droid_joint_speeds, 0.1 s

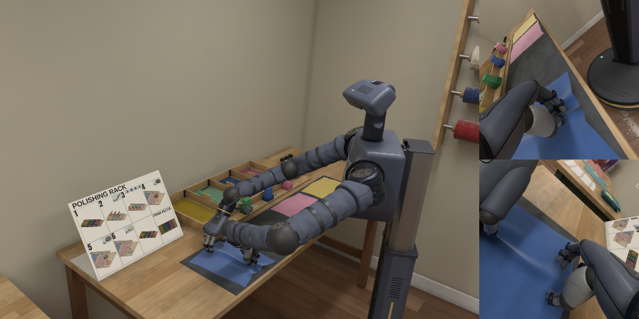R joints 57 8 -73 62 65 -48 -15, 591 77 19, 0 0 -100, 47 89 0, 52, tips 14 12 124, 23 83 124, 6 77 125, -10 40 66, -21 39 60. L joints 68 44 -98 89 115 -59 -87, 440 150 15, 0 -1 -100, 46 89 -1, 0, tips 17 -45 121, 23 -57 125, 5 -51 124, -10 -43 56, -22 -42 51. Torso joints 732. Base. Camera 233 1507 1009, 18 -91 -38, -98 -20 4

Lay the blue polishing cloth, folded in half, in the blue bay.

[0.00, 0.00, 0.00, 0.00, 0.00, 0.00, 0.00, 0.50, 0.000, 0.000, 0.000, 0.000, 0.000, 0.000, 0.000, 0.000, 0.000, 0.000, 0.000, 0.000, 0.000, 0.000, 0.000, 0.00, 0.00, 0.00, 0.00, 0.00, 0.00, 0.00, 1.00, 0.000, 0.000, 0.000, 0.001, 0.011, 0.003, -0.007, 0.012, -0.001, 0.000, 0.000, 0.000, 0.000, 0.000, 0.000, 0.000, 0.000, 0.000, 0.00]
